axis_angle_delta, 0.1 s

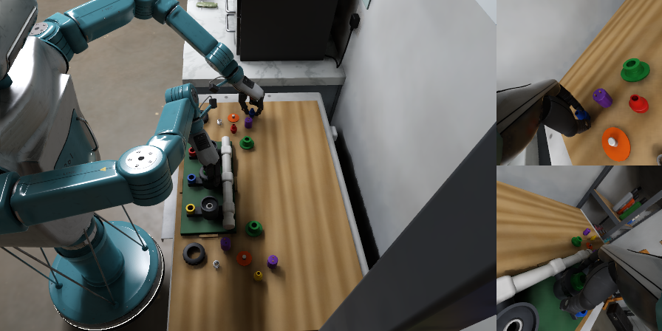R 479 1 81, 0 -1 -100, 43 -90 0, 46, tips 15 5 125, 15 88 126, 6 43 74. L 619 283 33, 4 -1 -100, -97 25 -4, 8, tips 15 -31 124, 16 -63 125, 7 -45 63. Base. Camera 526 -589 900, 6 60 -80, 100 -6 3

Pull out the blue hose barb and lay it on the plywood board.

right position: 0.0 0.0 0.0; gripper: 3.9; thumb: 0.0 0.5 0.0; index: 0.0 -0.5 0.0; middle: 0.0 0.0 0.0
left position: 0.0 0.0 0.0; gripper: 1.2; thumb: 0.0 0.3 0.0; index: 0.0 -0.3 0.0; middle: 0.0 0.0 0.0
base: 0.0 0.0 0.0
